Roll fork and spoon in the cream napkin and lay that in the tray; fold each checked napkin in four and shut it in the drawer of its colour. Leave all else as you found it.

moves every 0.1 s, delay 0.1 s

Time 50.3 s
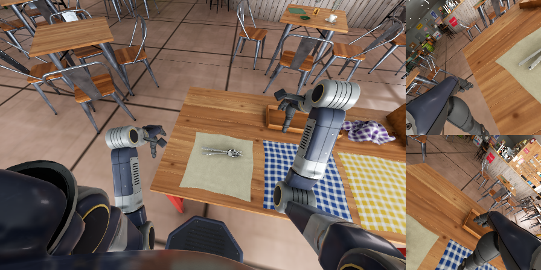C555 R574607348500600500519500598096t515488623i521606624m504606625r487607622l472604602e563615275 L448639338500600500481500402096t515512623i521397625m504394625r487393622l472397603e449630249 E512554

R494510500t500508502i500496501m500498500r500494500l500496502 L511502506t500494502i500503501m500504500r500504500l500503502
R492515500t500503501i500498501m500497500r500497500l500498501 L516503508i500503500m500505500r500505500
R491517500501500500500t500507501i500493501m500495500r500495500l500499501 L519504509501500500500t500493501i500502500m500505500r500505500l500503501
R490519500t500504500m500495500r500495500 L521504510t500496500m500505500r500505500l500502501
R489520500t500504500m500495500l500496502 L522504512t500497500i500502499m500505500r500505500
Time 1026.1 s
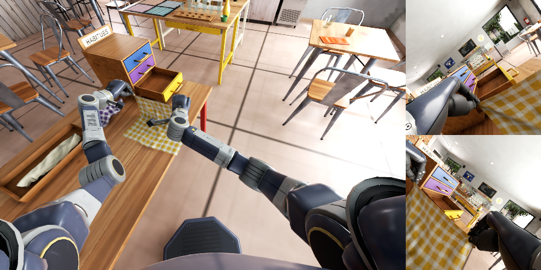C555 R469624380497582557496442582000t515548624i522553627m504552627r488547622l473549609e541614293 L403625406513582556482557420000t512451623i522452625m508445629r487453622l472451609e424605289 E494554

hold
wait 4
R502501494 L499500494
R500503488 L498502488
R498505482 L496504483
R498507480 L495505481
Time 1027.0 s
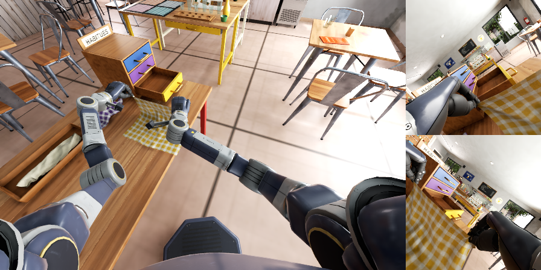C555 R468626376497582558496442582000t515548624i522553627m504552627r488547622l473549609e541616291 L402626402513582556482557420000t512451623i522452625m508445629r487453622l472451609e424608286 E494554

R497508479e501504494 L495506479
R497508479 L494506478
R498509480 L494507479
R498510480 L495507480
R498510481 L495508481
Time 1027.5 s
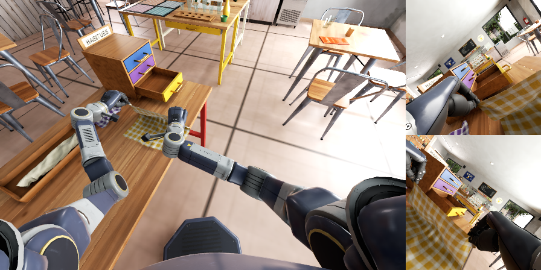C555 R465630366497582558496442581000t515548624i522554627m504552627r488547622l473549609e541619287 L399630391513582556482557420000t512451623i522452625m508445629r487453622l472451609e426615278 E494554

R498511482 L495510481
R498512483500501500500 L496512482
R498514483 L496513483
R498515483 L496513484501500500500
R499515484500500500500 L495513485
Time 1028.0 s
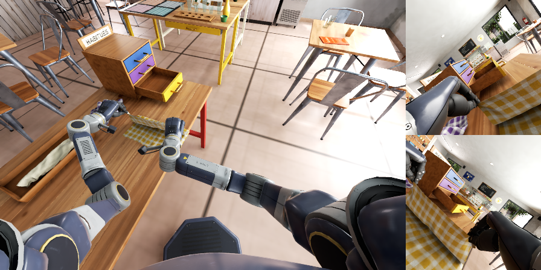C555 R462637357497581558496442581000t515548624i522553627m504552627r488547622l473549609e541621283 L396637382513582556482558420000t512451623i522452625m508445629r487453622l472451609e427619272 E494554

R499515484 L495513485
R499515485501500500500 L496513485501500500500
R499515485 L496513486
R499515485 L496514486501500500500
R499516485500501500500 L496514485
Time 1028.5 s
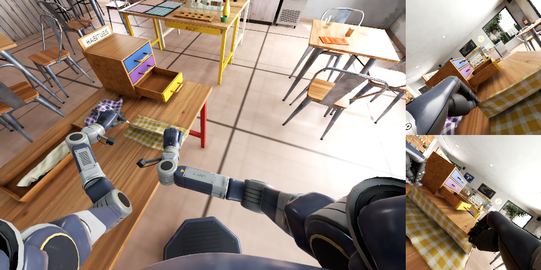C555 R460645349497580560496440580000t515548624i522554627m504552627r488547622l473549609e540623279 L394645375514581557482559421000t512451623i522452625m508445629r487453622l472451609e429622267 E494554

R499516486501501500500 L496514485501500501500
R499515486 L496512487502500501500
R500514487500500500500 L497512488502500500500
R501512490501500500500 L498510490
R501510492 L498508492501500500500
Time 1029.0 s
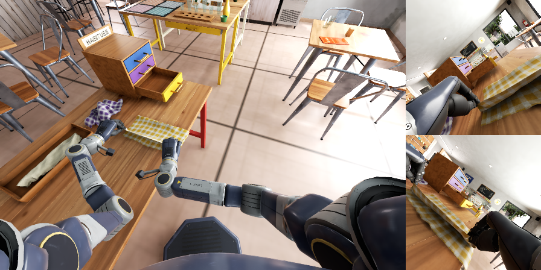C555 R458652343497579562496438579000t515548624i522553627m504552627r488547622l473549609e539624276 L392653368514579559482561423000t512451623i522452625m508445629r487453622l472451609e430624263 E494554

R501508495 L499506495501500500500
R502506497500500500500 L499504497501500500500
R503504498501500500500 L500502498502500500500
R503504498 L500501499
L500500499
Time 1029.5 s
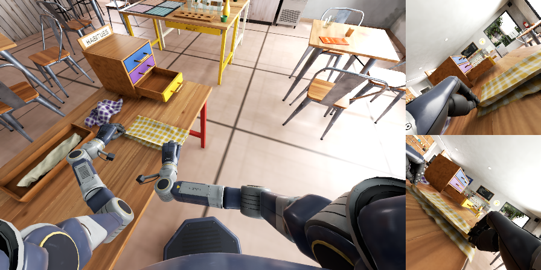C555 R458655341497577563495437577000t515548624i522553627m504552627r488547622l473549609e539624276 L392656366515578561482563424000t512451623i522452625m508445629r487453622l472451609e430624262 E494554

hold
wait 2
R503501498 L500498499
R502501497 L500499498
R502502497 L499499497
R502502497t504527486 L499499497
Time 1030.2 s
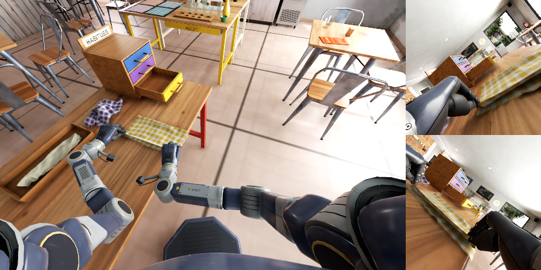C555 R458656340497577563496437577000t515548624i522553627m504552627r488547622l473549609e539624276 L392656366514578561482563424000t512451623i522452625m508445629r487453622l472451609e430624262 E494554

Rt503519491i498485494m500492495r500503500l499503500 L499499497t505482492i498510496m497511494r500497500l500497500
R502500498t501502497i499496497m500500497r500508500l500506500 Lt504499498i499499499m497504495r500492500l500494500
Rt500490500i499506500m500505498l500509500 Lt503512501i499491501m498497498r500489500l499490500
Rt500488501i498506500m500506499r500508500l500507500 Lt504514501i499490500m499497497r500492500l500491500
Rt500487502i498502498m500505500r500506500l500506500 Lt506513502i499488500r500495500
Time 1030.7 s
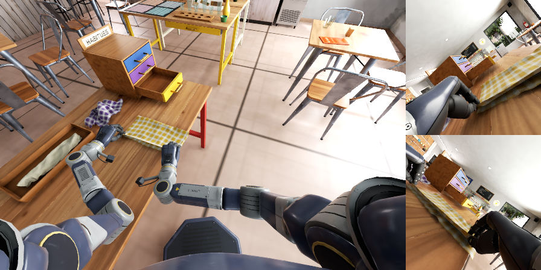C555 R458656340497578563496437577002t515540623i522558626m504556625r488555622l473557609e539624276 L391656365514578561482563424000t513460624i521447626m504443626r487444621l472442609e430624262 E494554

Rt500494501i499500499m500502500r500504500 Lt504508501i500490499
Rt500499500i500499499 Lt501501501i500497500
Rt500498500i500503500m500503500r500504500l500504500 Lt499502500i501497500m500496500r500496500l501496500
Rl500504500
Li500499500l500497500
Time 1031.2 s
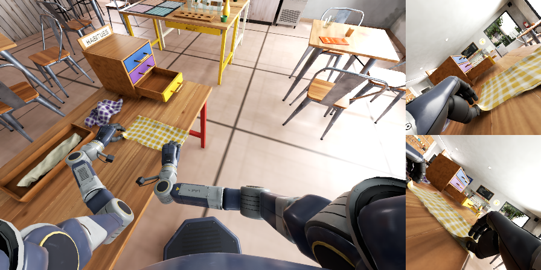C555 R458656340497578563496437578012t515533624i521561625m504561625r488561622l473563609e539624275 L391656365514578561482563424013t515467625i521439625m504439625r487439621l473437609e430624262 E494554

hold
Rt500496500i500504500m500504500r500504500l500504500 Lt500504500i500497500m500496500r500496500l500496500
R501500498t500496500
L501499498i500497500
hold
R501499499t500499500m500501500r500501500l500501500 Li500499500r500499500
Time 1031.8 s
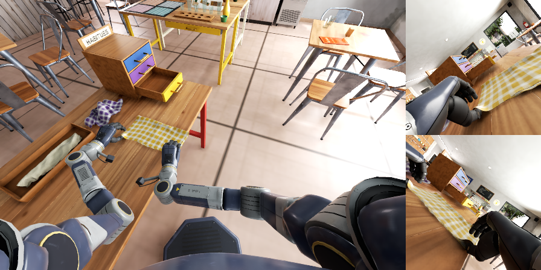C555 R458656340497578563496437578021t515529625i521565625m504565625r488566622l473568609e539624275 L391656365514578561482563424022t515472624i521435625m504434625r487434622l473432609e430625262 E494554

R501499497 L500499497
R502499495t500499500i500501500m500501500 L500499495t500501500i500499500m500499500r500499500l500499500
R502499492t500499500 L499498492
R502498490t500499500i500501500m500501500r500501500l500501500 L499498490i500499500r500499500l500499500
R501498488t500499500 L498498489t500501500l500499500
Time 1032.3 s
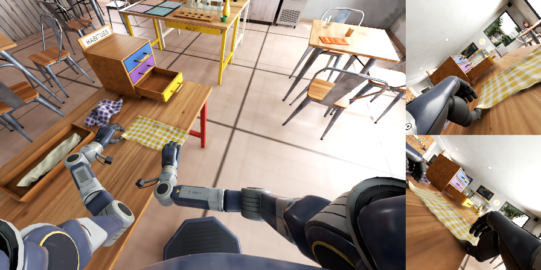C555 R458656337497578563496437578023t515528624i521566625m504566625r488567622l473569609e539625274 L391656362514578561482563424024t515472624i521434625m504433625r487433622l473431609e431625260 E494554

R500498488t500499500i500501500m500501500r500501500 L498497489t500501500i500499500m500499500r500499500l500499500
R501498489t500499500 L499497489
R501497489t500498500i500502500m500502500r500502500l500502500 L499497490t500502500i500498500m500498500r500498500l500498500
R501493490t500498500 L499493491t500502500
R501488492t500497500i500503500m500503500r500503500l500503500e501500502 L499487491t500503500i500497500m500497500r500497500l500497500
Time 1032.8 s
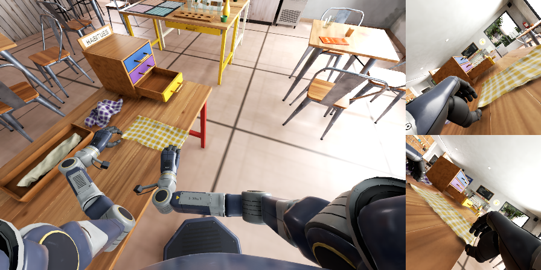C555 R458654331497578563496437578027t515526624i521568625m504568625r488569622l473571609e540626272 L389654357514578561482563424027t515474624i521432625m504432625r487431622l473429609e432626257 E494554

R502483493 L499483492
R502480493t500497500i500503500m500503500r500503500l500503500 L500480493t500503500i500497500m500497500r500497500l500497500
R501481493 L500480494
R501484495 L500484495
R501491497 L501491497
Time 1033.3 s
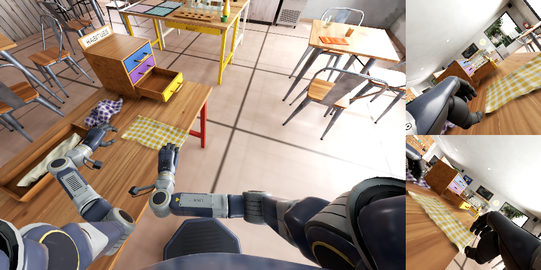C555 R459645328497578563496437578034t514522624i521572625m504572625r487572622l473574609e540626272 L389645353514578561482563424034t515478624i521429625m504428625r487428622l472426609e433627256 E494554

L501496499
hold
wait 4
L502499500
hold
hold
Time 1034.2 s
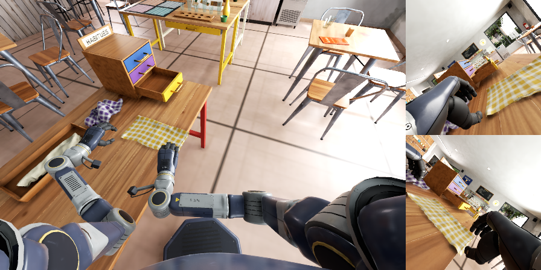C555 R459644328497578563496437578034t514522624i521572625m504572625r487572622l473574609e540626272 L389644354514578561482563424034t515478624i521428625m504428625r487428622l472426609e433627256 E494554

hold
R505496499t501499500i500501500m500501500r500501500l500501500 L504495498t500501500i500499500m500499500r500499500l500499500
R509492500t501498500 L507491498t500502500l500498500
R512489500i500501500 L510488498i500499500
R514488500t500498500i500501500m500501500r500501500l499502500 L512486498i500499500m500499500r500499500
R515489500i500501500 L513486498i500499500
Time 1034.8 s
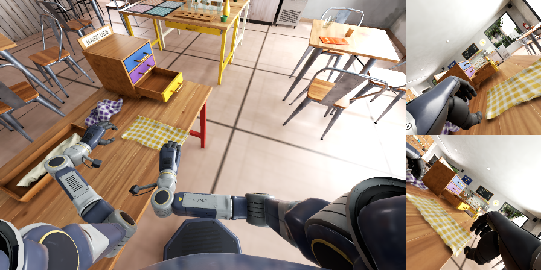C555 R462641328497578563496437578037t515521624i521573625m504573625r487573622l473575609e544627269 L392640353514578561482563424037t515479624i521427625m504427625r487427622l472424609e435628254 E494554

R515490500i500502500m500501500r500501500 L513487497t500501500i500498500m500498500r500498500l500499500
R515491500t500499500i500501500m500501500r500501500l500501500 L515490497
R515494501 L517493497i500499500
R515497503 L519497497
R516499504501499500500m500501500r500501500 L521499497t501501500l500499500
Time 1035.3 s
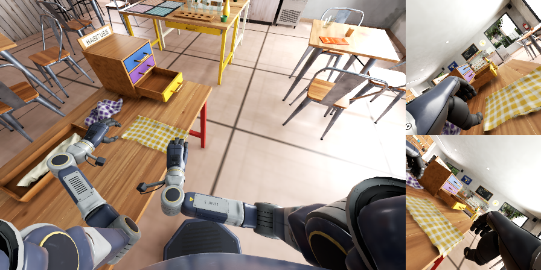C555 R470637329497578562496437578040t515519624i521574625m504574625r487575622l472577609e550629261 L399635352514578561482563424040t514480624i521426625m504425625r487425622l472423609e439629249 E494554

R516500505501498501500 L526500496
R516500506500497501500t500499500i500501500 L529500496
R517500507500496500500 L534500495t500501500
R518500508501495500500l500501500 L537500495i500499500
R518500509501494500500 L539500494501500500500
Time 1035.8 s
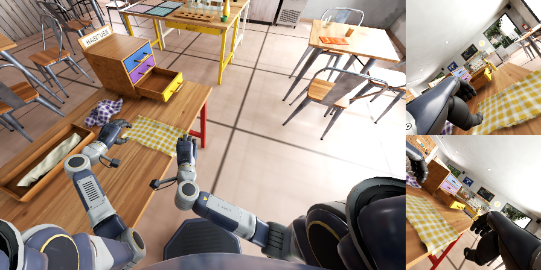C555 R478637333493578562491437577041t515519624i521575625m504575625r487575622l472577609e553630242 L415636350514578561482563424041t515481624i521426625m504425625r487425622l472423609e445630239 E494554

R518501510500493500500 L541501494
R518501510500493501500 L542502495
R518501510501493501500t500499500m500501500r500501500 L543502495t500501500m500499500r500499500l500499500
R518500511501492500500 L543502495
R518500511501492500500i500501500l500501500 L542501495501501499500
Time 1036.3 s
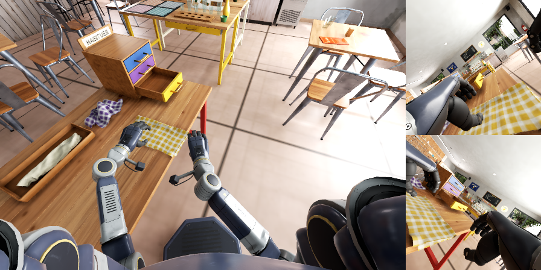C555 R487638339485578561481437575042t515518624i521575625m504575625r487576622l473578609e551627229 L437637348514578561482563424042t515482624i521425625m504425625r487424622l472422609e448629226 E494554

R516500510501493501500 L541501495
R515501510500493500500 L539501495i500499500l500499500
R515500510500493500500 L536501495
R514500509501493500500t500499500m500501500r500501500 L534501495t500501500m501499500r500499500
R512501507501494500500 L531501496
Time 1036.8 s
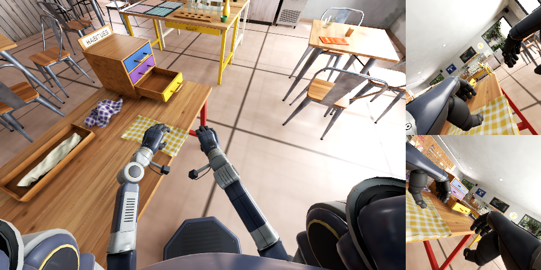C555 R495638345476577559472436572043t515518624i521576625m504576625r487576622l473579609e554627229 L458638346515577562482564425043t515482624i521424625m504424625r487424622l472421609e447628219 E494554

R510500506500495500500i500501500l500501500 L526501496m500499500
R509499505500496500500 L521500496
R507500504500497500500 L517500497
R504500502 L509499498501501500500
hold
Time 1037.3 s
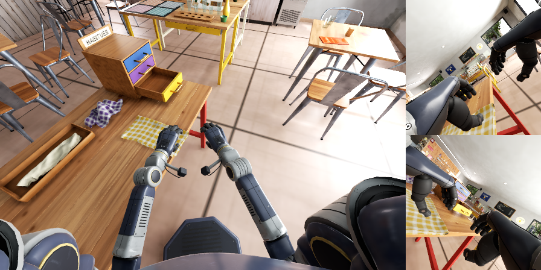C555 R500638348472577558466436569045t515517624i521577625m504577625r487577622l473580609e556628232 L470638345515577562482564425044t515483624i521424625m504423625r487423622l472421609e447627218 E494554

L501500499500500500500
L500500499
hold
hold
hold
L499500499
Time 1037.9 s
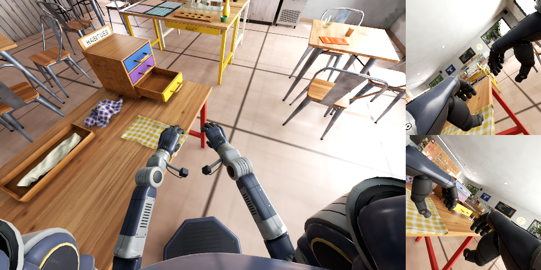C555 R500638348472577557466436569045t515517624i521577625m504577625r487577622l473580609e556628232 L470638345515577562482564425044t515483624i521424625m504423625r487423622l472421609e447627218 E494554

hold
hold
L500500499
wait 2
B500498502
B500493508
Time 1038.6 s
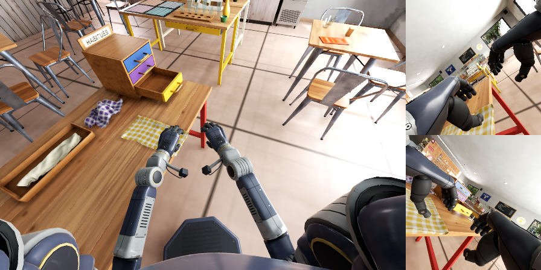C555 R500638348472577557466436569045t515517624i521577625m504577625r487577622l473580609e557628232 L470638345515577562482564425044t515483624i521424625m504423625r487423622l472421609e447627218 E494554

B501486516
B502479526
B502471535
B502464543
B503458550
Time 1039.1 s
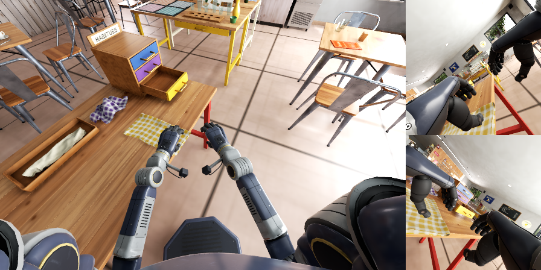C555 R500638348472577557466436569045t515517624i521577625m504577625r487577622l473580609e559628233 L471639345515577562482564425044t515483624i521424625m504423625r487423622l472421609e450627217 E494554

B505452557
B506447563
B506443569
B506439574
B507436577
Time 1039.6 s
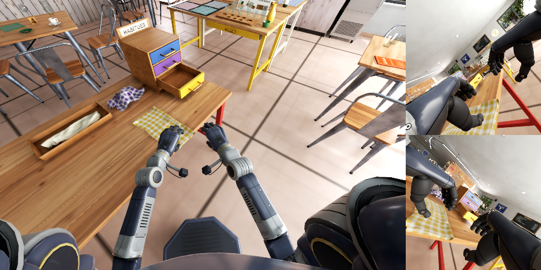C555 R500638348472577557466436569045t515517624i521577625m504577625r487577622l473580609e560628234 L470638345515577562482564425044t515483624i521424625m504423625r487423622l472421609e451627217 E494554

B508434579
B508433581
B508433582
B508433581
B507434579
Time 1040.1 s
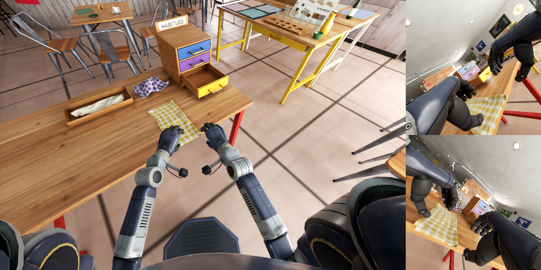C555 R500638348472577558466436569045t515517624i521577625m504577625r487577622l473580609e559628234 L470638345515577562482564425044t515483624i521424625m504423625r487423622l472421609e450627217 E494554

B507436576
B507440573
B506443569
B505447564
B504453557
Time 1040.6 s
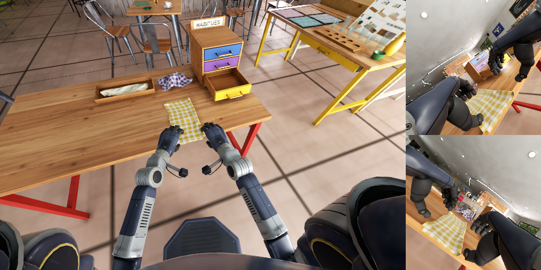C555 R500638348472577557466436569045t515517624i521577625m504577625r487577622l473580609e558628234 L470638345515577562482564425044t515483624i521424625m504423625r487423622l472421609e449627217 E494554

B504459550
B503464543
B502471535
B501478526
B501486517
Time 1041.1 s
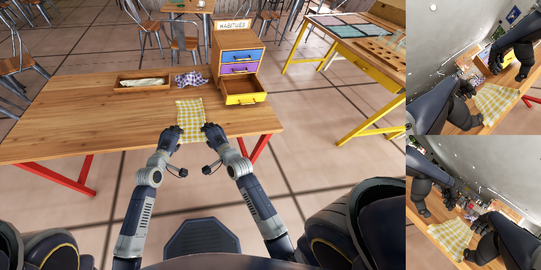C555 R499638348472577557466436569045t515517624i521577625m504577625r487577622l473580609e556628232 L470638345515577562481564425044t515483624i521424625m504423625r487423622l472421609e447627217 E494554

B500493509
hold
hold
hold
hold
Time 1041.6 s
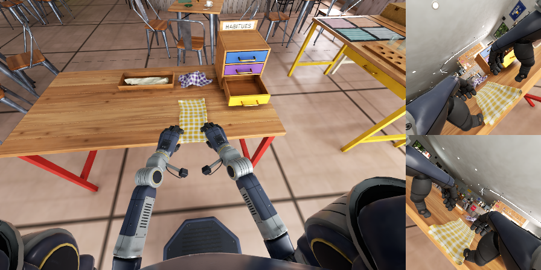C555 R500638348472577557466436569045t515517624i521577625m504577625r487577622l473580609e557628232 L470638345515577562482564425044t515483624i521424625m504423625r487423622l472421609e447627218 E494554

hold
R501505499501500500500t500499500i500501500m500501500r500501500 L501505499501500500500t500501500i500499500m500499500r500499500l500499500
R502511499502500501500t500498500r500502500l500501500 L501511499t500502500i500498500r500498500l500498500
R503515499502500501500i500501500 L500515499502500499500m500499500
R505517499502500501500t500498500i500502500m500502500r500502500l500502500 L501517499503501499500t500502500i500498500m500498500r501498500l500498500
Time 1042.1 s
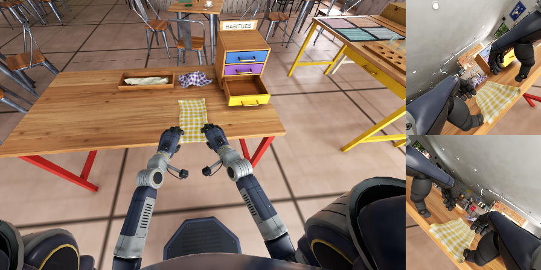C555 R501641348471576559467435568046t515516624i521578625m504578625r487578622l473580609e558627231 L470642345515576563482565426046t515484624i521423625m504422625r487422622l472420609e446627217 E494554

R505520499503501502500 L502519499503501499500
R505521499503501502500t500498500i500502500l500502500 L502520499503500499500t500502500i500498500m500498500r500498500l500498500
R504517499502500501500r500501500 L501517498502500500500r500499500
R503511499502500500500 L500512499502500500500
R502509500 L500510499
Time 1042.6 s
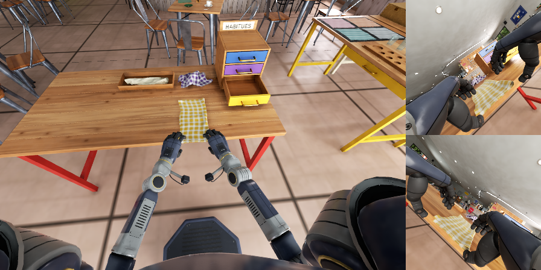C555 R503651348470572562468431565051t515514624i521580625m504579626r487580622l473582609e564626232 L471651345517573567482569430051t515486624i521420625m504420625r488420622l472417609e436627218 E494554

R502509500501501501500m500501500 L501509498r500499500e474498509
R502511499502500501500i500501500r500501500l500501500 L500510499502500500500t500501500m500499500e474497511
R504514499502500501500 L501513500502501500500
R503513500502500501500t500499500i500501500m500501500r500502500l500501500 L502512500502501499500t500501500i500499500r500499500l500499500
R502510500r500501500 L502509500
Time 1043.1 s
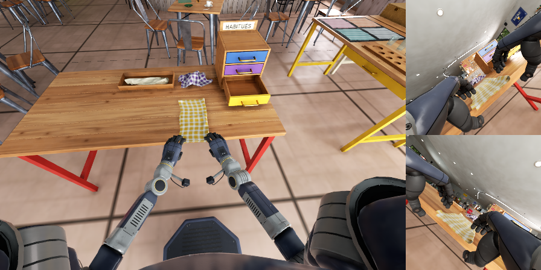C555 R504658348469570564470429563052t515514624i521581625m503580625r487581622l473583609e568626234 L471657345518571568482571432052t515487624i521420625m504419625r488419622l472417609e424626223 E494554

R501506501 L501506501501500500500
R500503503 L500503503
R499502507 L500501507
R499501511 L499501511
R499501513 L500501513
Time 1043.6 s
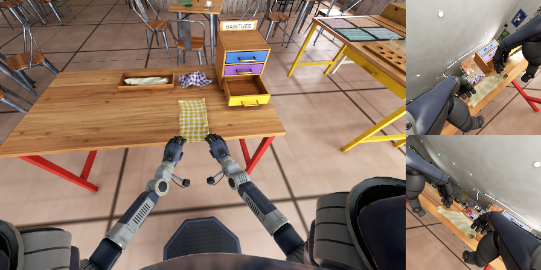C555 R504660351469569565470428563053t515513624i521581625m503581625r487582622l473584609e567627238 L471660348518570569482571432053t515487624i521419625m504419625r488418622l472416609e424627227 E494554

R499500514 L500501513
R499501513 L499501512
R499501510t500501500i500499500m501499500r500499500 L499501510t500499500i500501500m500501500r500501500
R499501506t501504500i500498500r500495500l500495500 L499501507t500496500i500502500r500504500l501504500
R500501504t501513498i500493499m500496499r500493500l500493500 L500501504t501487499i499507500m500504500r500506500l501507500
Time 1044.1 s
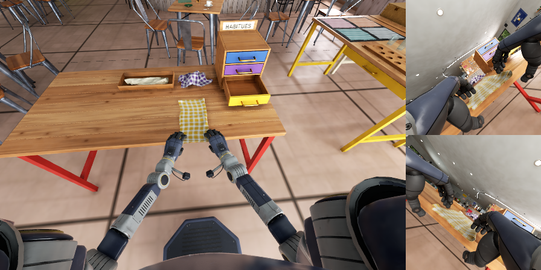C555 R503661358469570565470428563052t515513624i521581625m504581626r487581622l473584609e565628243 L471661354518570569482571432052t515487624i521420625m504419625r488419622l472416609e427628232 E494554

R499502503t500505500i500495500m500495500r500495500l500496500 L501501503t500495500i500505500m500505500l500504500
R498502502t500504500i500495500m500494500r500495500l500495500 L501502502t500496500i500506500m500506500r500506500l500504500
R498502501t500501501i500496501m500490501r500494500l500496500 L502503502499500500500t500498500i500505500m500507500r500505500l500504500
R498503501499500499500t500503500i500495500m500494500r500494500l500495500 L502503501t500496500i500506500m500506500r500506500l500505500
R499502501t500510500i500489500m500489500r500494500l500489500 L502502501t500490500i500510500m500511500r500510500l500511500
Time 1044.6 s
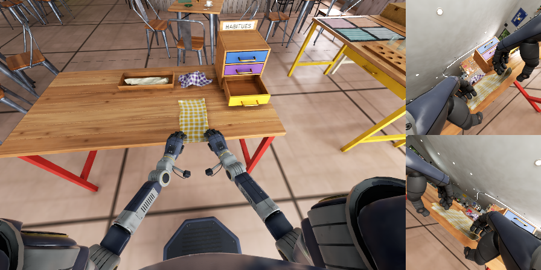C555 R503663360469570565470428563036t515522624i521573625m504572626r487572622l473575609e563628245 L471663356518571568482571432035t515478624i521428625m504428625r488428622l473425609e428628234 E494554

R499501500t500507499i500496499m500498499r500495500l500493500 L500501501t500494499i500504499m500502499r500506500l500507500
Rt500501500i500497500m500496500r500496500l500498500 Lt500499500i500503500m500503500r500503500l500502500
Rt500503500i500495500m500495499r500495500l500497500 Lt500497500i500504500m500505500r500503500l500503500
Rt500502501i500496501 Lt500498500i500504500m500504500
Ri500495500m500494499 Li500505500m500505500r500503500l500504500
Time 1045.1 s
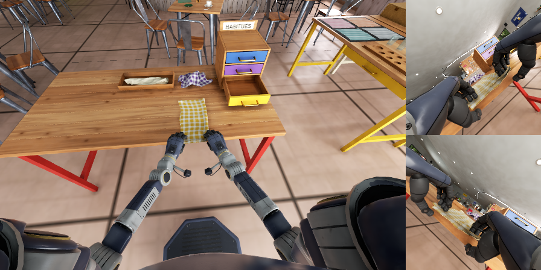C555 R502663360469570564470429563023t515528624i521566626m504567626r487564622l473567609e562629245 L472663357518570569482571432022t515471624i521435626m504434626r488436622l472433610e428628235 E494554

R500502498500500500500t500503499i500496499m500497499r500495500l500495500 L500501498500500500500t500498500i500503499m500503499r500505500l500506500
R500502498501500501500t500510497i499491497m500494498r500494500l500494500 L501501498501500500500t501490497i500507498m501505498
R500502498501500501500t499500500i500497499m500498499r500499500l500499500 L501501498501500500500t500501500i500503499m500502499r500503500l500503500e501501499
R501502498501500500500t500504499i500494499m500497499r500498499l500498500 L500501498501500500500t500494498i499506498m500504498r500503500l500502500e502501498
R501502497501500500500r500498499 L500501498502500500500t501487496i499511497m500506498e501500499
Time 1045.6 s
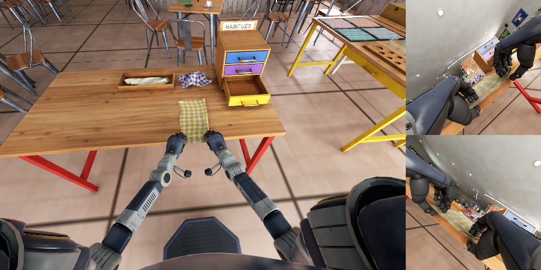C555 R502663360468568566471427562014t515534623i521563625m504564625r487559622l473561609e563629245 L472662357518569570482572433014t516466623i521437625m504436625r488441622l472440610e428628234 E494554

R500501497501500501500t501505499r500498499 L500500498502500499500t502477491i499515495m501508497e500500499
R500500498502500501500t501505499i499494498m500497499 L500500497501500499500e501500499
R500499498t500499502i500499500m500496501r500500501 L500500497501500500500i500514495m500506498r500502500l500502500e501500498
R500498498502500500500t499499502m500496501r500499501l500499500 L501500498502500500500e501500499
R500497498m500496500l500498500 L501499498t501488495m500505499r500502500l501502500e501501499
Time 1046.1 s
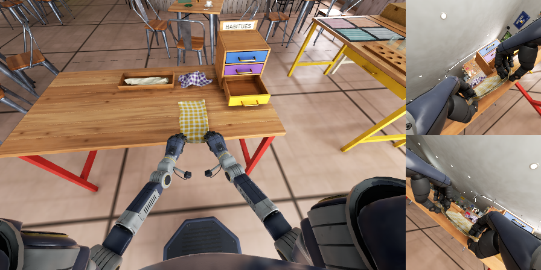C555 R502662359467566568472425560008t516538624i521561625m504561626r487557622l473559609e563628244 L472662356519566573483575436000t517455620i521441624m504442623r488444622l472442610e429628233 E494554

R500498498501500501500t500503500m500494499r500494500l500494500 L501498498501500500500i498514496m500505499r500502500l501502500e502500498
R500498498501500501500t500505500m500494499r500494500 L500498498501500500500t501487494i498514495e503500498
Rm500495500r500494500l500494500 Lt501486494i498515495m500506498r500502500l500502500e502500499
Rt500504500m500494500r500494500l500494500 Lt502485493i499516494r500502500l500502500
Rt500505500m500493499 Lm501506498
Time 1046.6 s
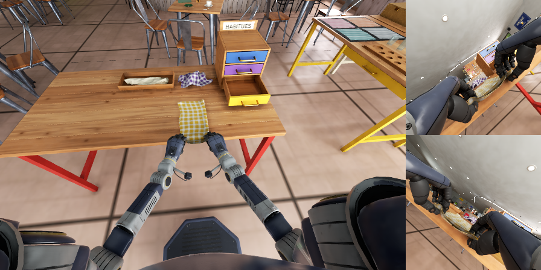C555 R502661359467564569473423558002t515541625i521561626m504556626r487551622l473552610e563628244 L472661356519565574483576437000t516455620i520442625m504444624r488447622l473444610e429628233 E494554

Rt500505500m500492499r501499499 Lt502484493m501506498r500502500l500502500
Rt500506499m501497498
Rt501509497i499494499m501493497l500502500 Lm500506498
Rt501511496i499493498r500499500 Li500517494
Rt501509497r500499500 Lt503483492
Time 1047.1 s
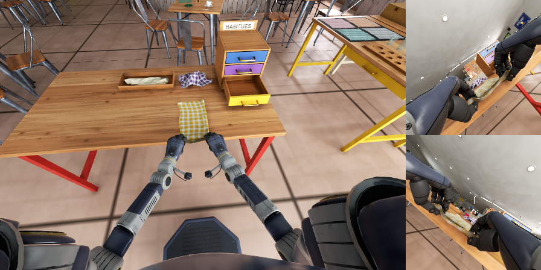C555 R502661359467564569472423558000t515542625i521560626m503556627r488549621l473550610e563628244 L472661356519565574483576437000t515455621i520442625m504444624r488449622l472447610e429628233 E494554

Ri500496499 Lm501507497
Li500518493r500501500l500501500
hold
Lt502482492
hold
R500500499 L501499499m500507497
R500498499 L501496499t502481491r500501499l500501500
R501495499 L500493500
